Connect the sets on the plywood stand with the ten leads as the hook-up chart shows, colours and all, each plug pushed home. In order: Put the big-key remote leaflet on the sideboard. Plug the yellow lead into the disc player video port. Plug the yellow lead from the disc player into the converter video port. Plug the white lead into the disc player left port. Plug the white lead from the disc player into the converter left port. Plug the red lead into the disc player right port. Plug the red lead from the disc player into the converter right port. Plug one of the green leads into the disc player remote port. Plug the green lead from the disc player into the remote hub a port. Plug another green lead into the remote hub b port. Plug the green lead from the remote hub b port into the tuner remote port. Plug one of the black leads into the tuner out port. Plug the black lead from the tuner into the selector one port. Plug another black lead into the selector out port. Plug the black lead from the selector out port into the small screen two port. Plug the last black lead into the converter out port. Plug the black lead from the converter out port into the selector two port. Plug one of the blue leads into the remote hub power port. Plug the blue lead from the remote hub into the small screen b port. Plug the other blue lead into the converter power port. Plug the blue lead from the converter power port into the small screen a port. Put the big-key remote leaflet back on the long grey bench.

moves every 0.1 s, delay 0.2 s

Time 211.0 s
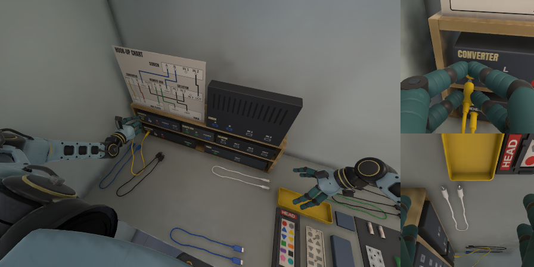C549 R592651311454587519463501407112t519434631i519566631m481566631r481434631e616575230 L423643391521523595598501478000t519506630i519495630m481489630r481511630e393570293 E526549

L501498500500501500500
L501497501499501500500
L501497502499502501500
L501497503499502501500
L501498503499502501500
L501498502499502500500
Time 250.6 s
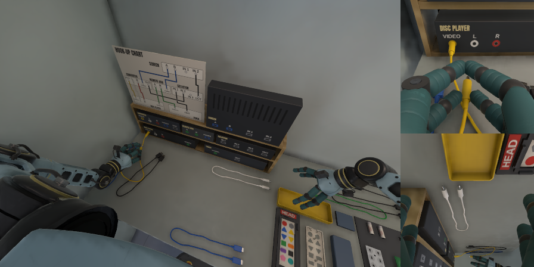C549 R592651311454587519463501407112t519434631i519566631m481566631r481434631e616575230 L424665366538531587592502460000t519503632i519492633m481487631r481510631e393577290 E526549

L524502493497510494500
L520503494498508495500
L513502495
hold
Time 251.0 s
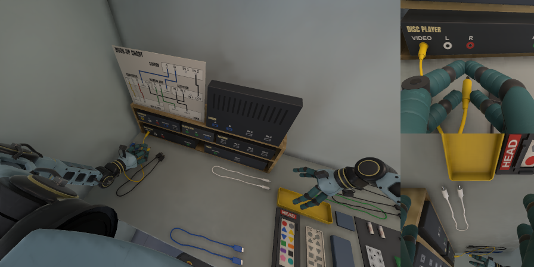C549 R592651311454587519463501407112t519434631i519566631m481566631r481434631e616575230 L433665364549531582586495450000t519503632i519492633m481487631r481510631e394577291 E526549

hold
L501499498500501500500
hold
L500499499
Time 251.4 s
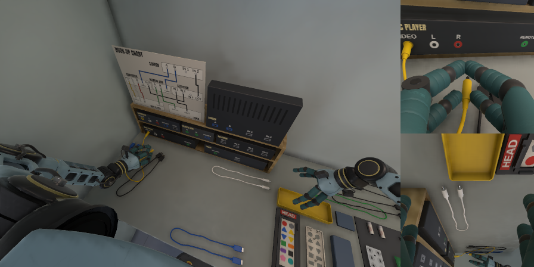C549 R592651311454587519463501407112t519434631i519566631m481566631r481434631e616575230 L437666363553530579584492446000t519503632i519492633m481487631r481510631e395579291 E526549

hold
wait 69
L502499500500501499500
L504499500
L507500502499502497500
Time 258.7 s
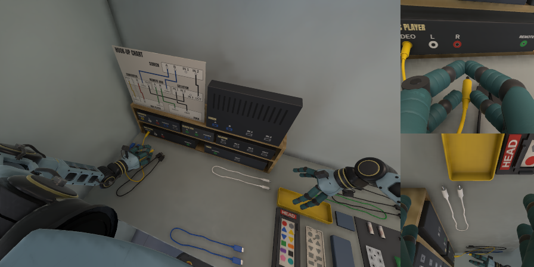C549 R592651311454587519463501407112t519434631i519566631m481566631r481434631e616575230 L437666363554530579584492446000t519503632i519492633m481487631r481510631e395578291 E526549

L509502502499503497500
L510503503498504496500
L510505503498504496500
L510505504498504496500
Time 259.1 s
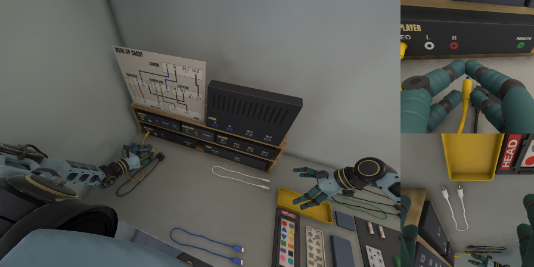C549 R592651311454587519463501407112t519434631i519566631m481566631r481434631e616575230 L439666364556530577582490444000t519503632i519492633m481487631r481510631e396580291 E526549

L509506503499504496500
L508506503499503497500
L507507502
L505507502
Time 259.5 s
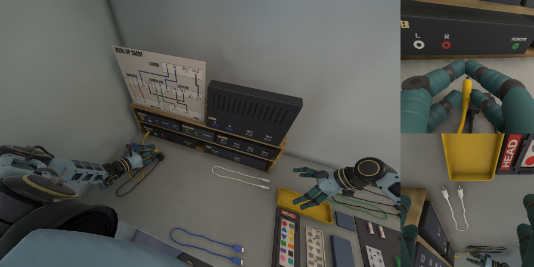C549 R592651311454587519463501407112t519434631i519566631m481566631r481434631e616575230 L442668365561528574579485440000t519503632i519492633m481487631r481510631e399584293 E526549

L504507501500500499500
hold
hold
hold
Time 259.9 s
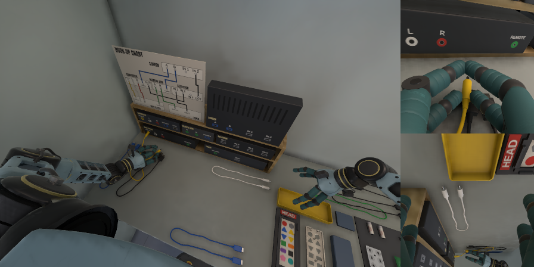C549 R592651311454587519463501407112t519434631i519566631m481566631r481434631e616575230 L444670366563528573578483439000t519503632i519492633m481487631r481510631e401586293 E526549

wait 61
L501500499
L502501499
L502501499
L502501499
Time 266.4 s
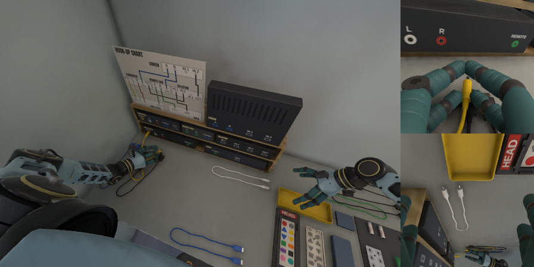C549 R592651311454587519463501407112t519434631i519566631m481566631r481434631e616575230 L444671366563527573578483440000t519503632i519492633m481487631r481510631e402587293 E526549

hold
hold
hold
hold
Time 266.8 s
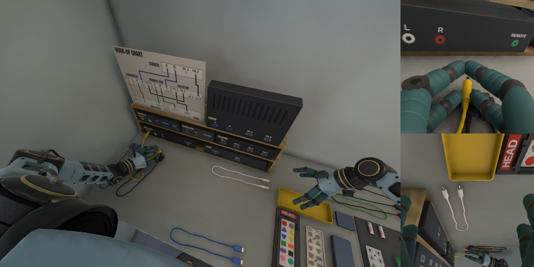C549 R592651311454587519463501407112t519434631i519566631m481566631r481434631e616575230 L444672366563527573578483440000t519503632i519492633m481487631r481510631e402587293 E526549

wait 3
L500500499t500493497i500512495m500508497r500492497
Li500511495m500507497r500493497
L501501499t500494497i500510496m500506498
L501502499r500494498
Lm500505498
L500499499i500509496r500495498
hold
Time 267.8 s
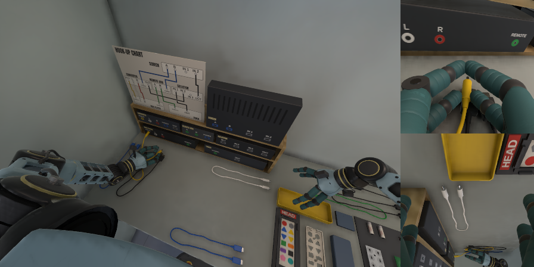C549 R592651311454587519463501407112t519434631i519566631m481566631r481434631e616575231 L445672366563527573578483440000t519504632i519492633m481487631r481511631e402588293 E526549

hold
hold
hold
hold
hold
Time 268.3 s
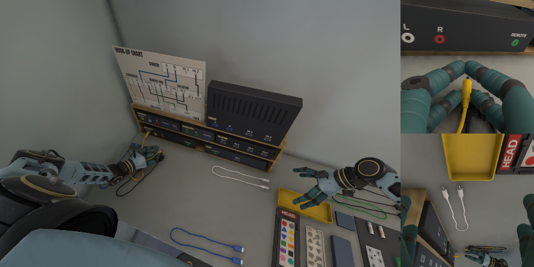C549 R592651311454587519463501407112t519434631i519566631m481566631r481434631e616575230 L445672366563527573578483440000t519504632i519492633m481487631r481511631e402588293 E526549

hold
Lt500495498
Li500509497
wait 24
L500500498
hold
L500501498
hold
hold
hold
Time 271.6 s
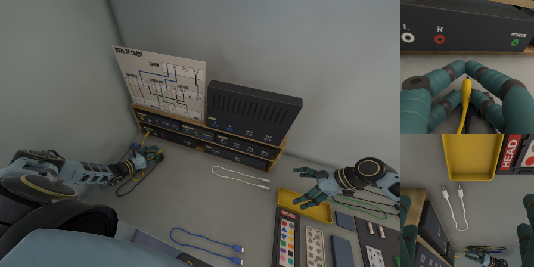C549 R592651311454587519463501407112t519434631i519566631m481566631r481434631e616575230 L445672366563527573578483440000t519504632i519492633m481487631r481511631e402588293 E526549

hold
hold
hold
L500500499
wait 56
Lt500493497i500511496m500507498r500493498
Lt500490495i500516493m500512496r500488495
Lt500486493i500521489m500517493r500483492
Lm500518492r500482491
Li500521489
hold
hold
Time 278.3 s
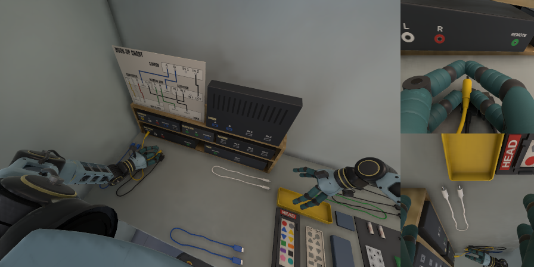C549 R592651311454587519463501407112t519434631i519566631m481566631r481434631e616575231 L445672366563527573578483440000t519503632i519493633m481488631r481510631e402588293 E526549

Lr500483492
hold
L500499499
L499495499500499502500
L499490498500498504500
L498482500501496506500
L496474502501494507500
L493470504502492507500
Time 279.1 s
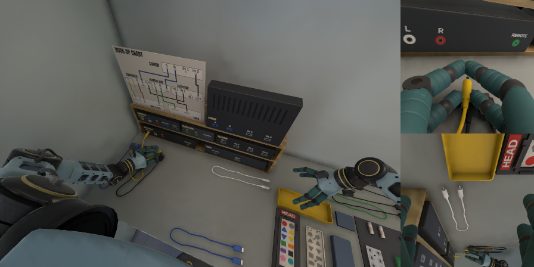C549 R592651311454587519463501407112t519434631i519566631m481566631r481434631e616575230 L444671366561529574579485441000t519503632i519493633m481488631r481510631e401586293 E526549

L488469506502491506500
L482471509503490506500
L477472512503490505500
L473474515503490505500
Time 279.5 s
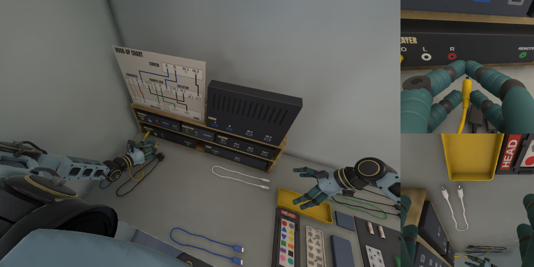C549 R592651311454587519463501407112t519434631i519566631m481566631r481434631e616575230 L440661368550532580586493449000t519503632i519493633m481488631r481510631e394575292 E526549

L471476516504490505500
L471477518504490505500
L472477520503491505500
L474477522503492505500
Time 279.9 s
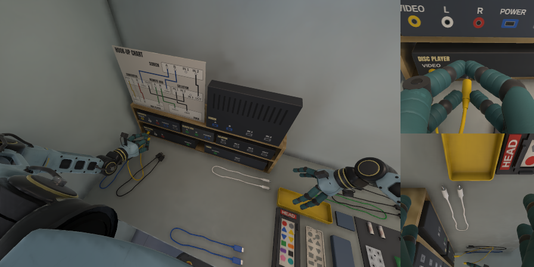C549 R592651311454587519463501407112t519434631i519566631m481566631r481434631e616575230 L433654373540532586591499458000t519503632i519493633m481488631r481510631e392570291 E526549

L476476524503494505500
L482478524502495504500
L488481524502496503500
L495486523
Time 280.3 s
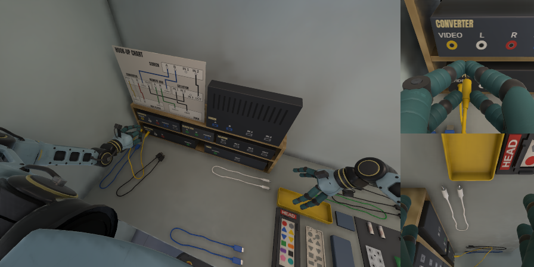C549 R592651311454587519463501407112t519434631i519566631m481566631r481434631e616575230 L423646382531531590594506466000t519503632i519493633m481488631r481510631e391565291 E526549

L501491522
L503495516
hold
L502498503
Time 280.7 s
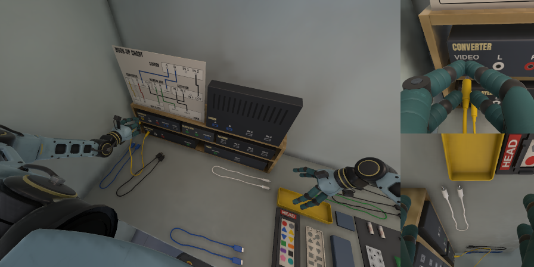C549 R592651311454587519463501407112t519434631i519566631m481566631r481434631e616575230 L422643389528531591594507468000t519503632i519493633m481488631r481510631e391566292 E526549

L501499500500500501500
hold
hold
hold
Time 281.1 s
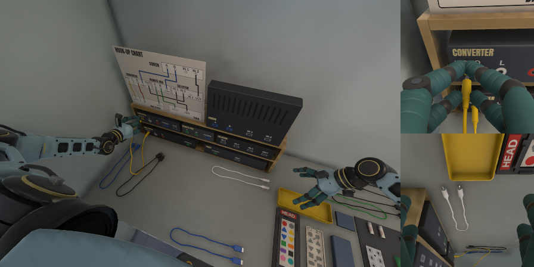C549 R592651311454587519463501407112t519434631i519566631m481566631r481434631e616575230 L423643390528531591594508468000t519503632i519493633m481488631r481510631e392567293 E526549

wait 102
L501498499501500499500
hold
L502497500501501498500
L502497500501501498500
L502497501501501498500
